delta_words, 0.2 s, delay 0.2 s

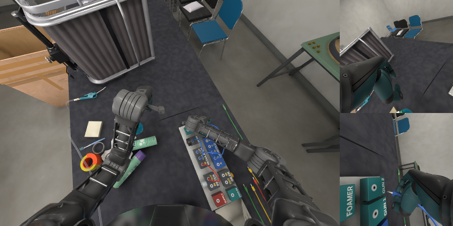R 268 797 218, 49 82 -29, 52 0 85, 2, tips 16 34 106, 19 57 108, 6 45 63, -10 44 56. L -91 476 235, 0 100 0, 0 0 -100, 11, tips 18 -28 106, 18 -65 107, 6 -43 75, -10 -41 66. Base. Head 0 69. Camera 895, 0 93 36, 100 0 0

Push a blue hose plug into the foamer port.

R left 60 up 2 near 8 tipnear 4 ccw 24 tipright 12 close 2t502516490i503483489m500500500r500500500 L right 0 open 1t500501500i500500500m500500500r500500500 B500500500
